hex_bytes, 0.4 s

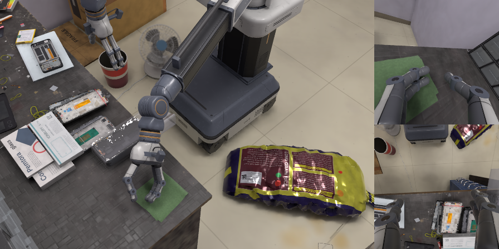R -255 852 900, 0 100 0, 66 0 -75, 126, tips 0 -75 146, 12 74 147, -12 74 147. L -112 946 442, -11 54 -83, -86 -48 -19, 27, tips 0 23 145, 12 -22 146, -12 -21 147. Camera 1768, 1 81 59, 100 -1 0

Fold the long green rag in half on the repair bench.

8008008008008008000008008008008008008008008008008388237C48127AA7CEC77800800800800800800800800800
